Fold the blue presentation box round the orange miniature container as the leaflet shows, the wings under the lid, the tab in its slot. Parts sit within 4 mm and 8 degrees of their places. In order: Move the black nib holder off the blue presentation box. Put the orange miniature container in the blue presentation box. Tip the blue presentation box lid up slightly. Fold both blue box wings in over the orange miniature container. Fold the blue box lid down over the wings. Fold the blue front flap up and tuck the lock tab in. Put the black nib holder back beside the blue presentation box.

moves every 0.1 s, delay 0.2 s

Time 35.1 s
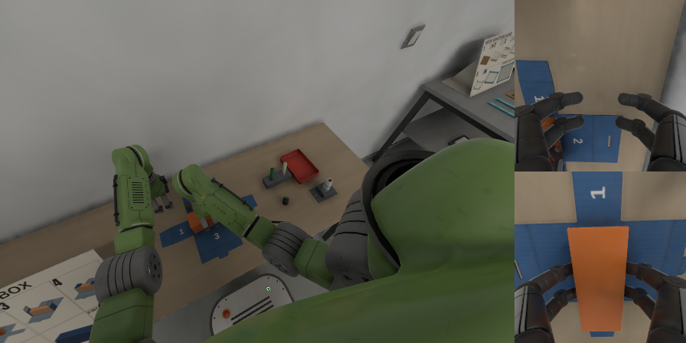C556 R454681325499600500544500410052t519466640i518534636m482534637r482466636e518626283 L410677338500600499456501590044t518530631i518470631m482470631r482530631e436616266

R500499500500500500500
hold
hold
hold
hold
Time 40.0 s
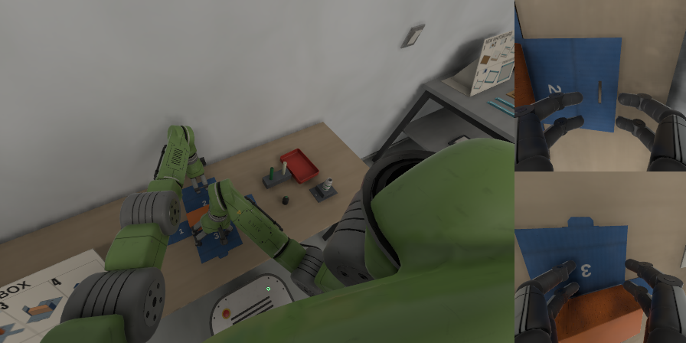C556 R458682307470594485415467459070t519457646i518544647m482544647r482458646e536640271 L439685361506599487457514589044t518530631i518470631m482470631r482530631e443604295

R500504499t500509489i500488485m500489485r500510485 L497501499501499500500
R499503499t500512487i500489486m500489486r500511487
Rt500511495i500494501m500495501r500506501 L499500499
R500501498t500511498i500485499m500485499r500515499 L500501499
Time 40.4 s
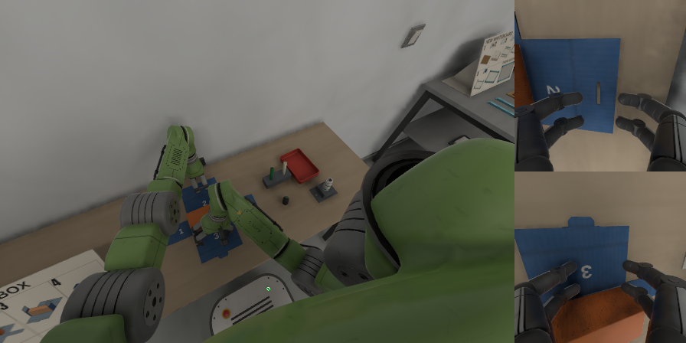C556 R458683307470594485415467459053t519464637i518534636m482534636r482466635e537640270 L439685361507599488456514589044t518530631i518470631m482470631r482530631e443605294

R500502498t500495503i500499497m500499497r500501497 L500503499
R500504499t500494498i500503494m500503494r500497494 L500504499
R500505500t500497497i500505497m500505497r500495497 L500504498
R500506500t500502496i500503499m500503499r500497499 L500505498
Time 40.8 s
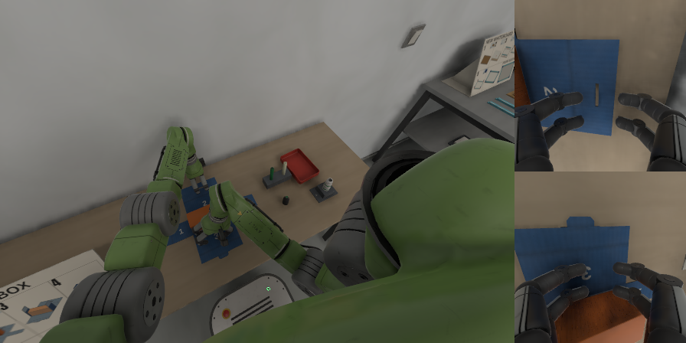C556 R458684306470594485415466459039t519470635i518525632m482525632r482475632e537640270 L438686361507599488456513589044t518530631i518470631m482470631r482530631e443605295

R500506499 L500504499
R500505498 L500504499e500493504
R500504498 L501503498e500494504
R500505498 L501503498e500497502
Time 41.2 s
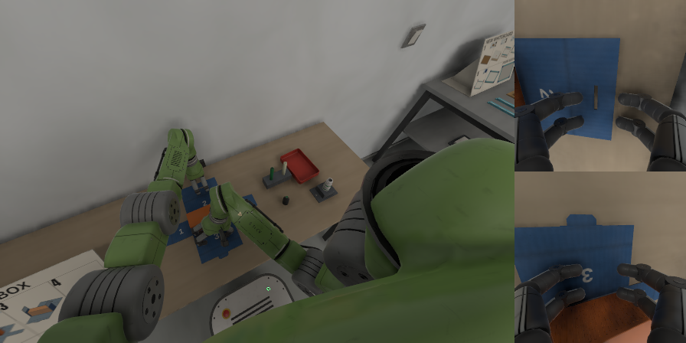C556 R458687307470594485415466459044t519470631i518530631m482530631r482470630e537641270 L438689361507599488456514589044t518530631i518470631m482470631r482530631e443604295

Le500500501
Rt500499501
Lr500501500
hold
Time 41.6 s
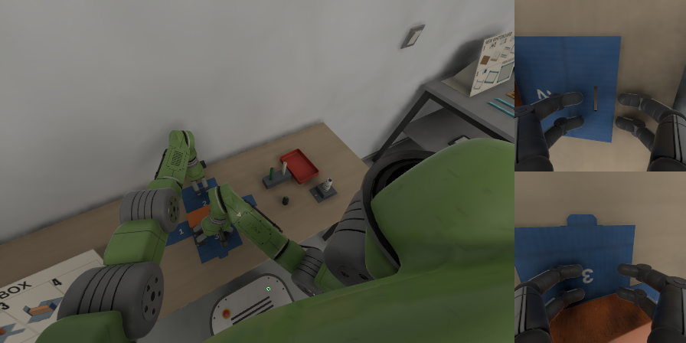C556 R458687307471594485415467459044t519471630i518530631m482530631r482470630e537641271 L438690362506599489456513589044t518530630i518470631m482470631r482529630e443604296

hold
R501506499 L500500497499500500500t500501501
R501507499 L501501495
L502501493499500500500r500501501
Rt499499502 L503500491
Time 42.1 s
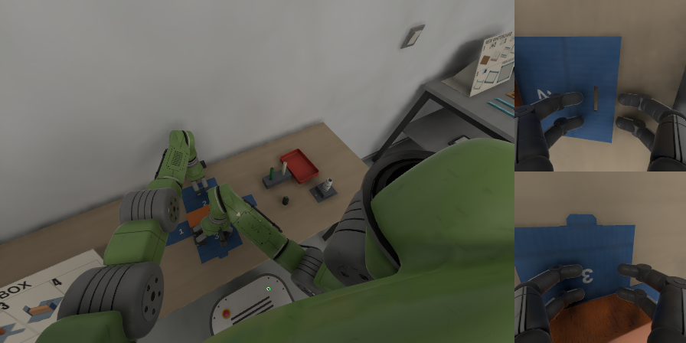C556 R457687307471595485415468459043t519471630i518530631m482530631r482470630e536641271 L438690361506599488456513589044t518530630i518470631m482470631r482530630e443604296

Rt499498502 L503497492t500500501
L502495495t500500501i500501500m500501500r500498500
L501493497498500499500t500495498i500506498m500506498r500492497
Rt500498502 L501491497t500491497i500511496m500511496r500486495
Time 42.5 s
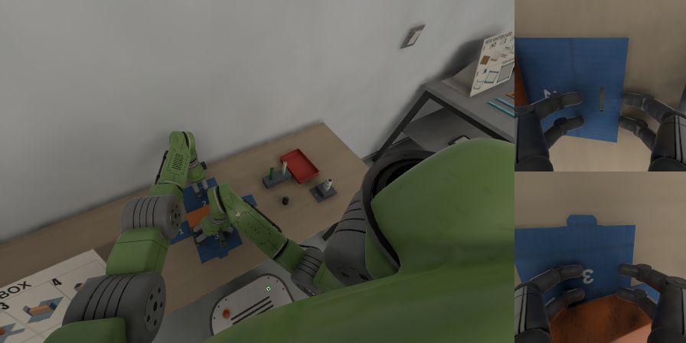C556 R458688307472595485414468459043t518471630i518530631m482530631r482470630e536641271 L439689359506599488456513589048t518534632i518470631m482470631r482533632e444606293

L501490496497500499500t500489496i500512495m500512495r500483493
L502491494497500499500t500491497i500507497m500507497r500486495
Rt500498502 L504492492497500499500t500495498i500501501m500501501r500490498
L505492489t500498500i500496503m500496503r500495500
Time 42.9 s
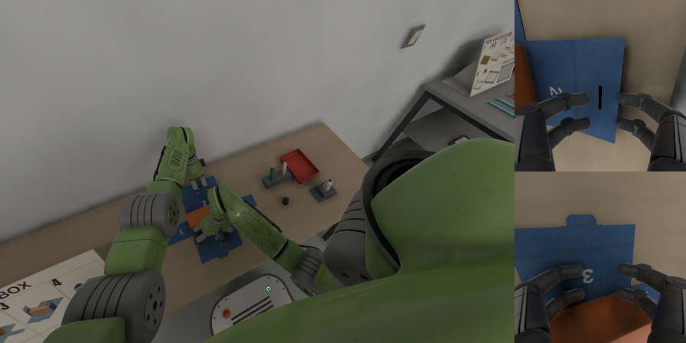C556 R458688307472595485414468460044t518471630i518530631m482530631r482470630e537641270 L439684359507599486456515588031t518529630i518482626m482482626r482528629e443603294

L506490488t500500501i500494503m500495503r500497500
Rt500498502 L507490487t500501500i500495502m500495502r500498500e503507489
L507491487i500496501m500496501r500498500
L506493487i500497501m500496501
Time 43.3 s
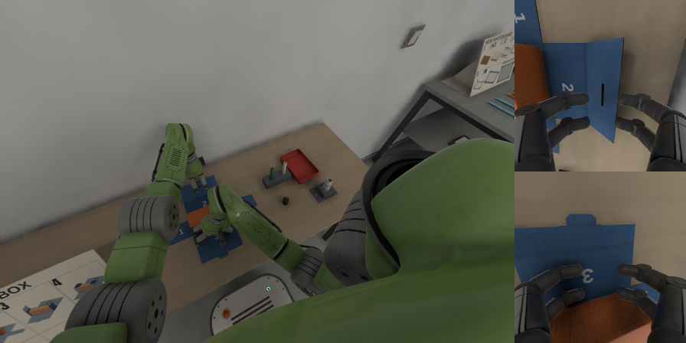C556 R458688307472595486414468459044t518470631i518530631m482530631r482470630e536641271 L440679357507599485456516588037t518530630i518477629m482477629r482529630e444605290

Rt500498501 L504497491t500500501r500498500
Li500498500
Lt500499500i500497500m500497500r500498500
Lr500498500
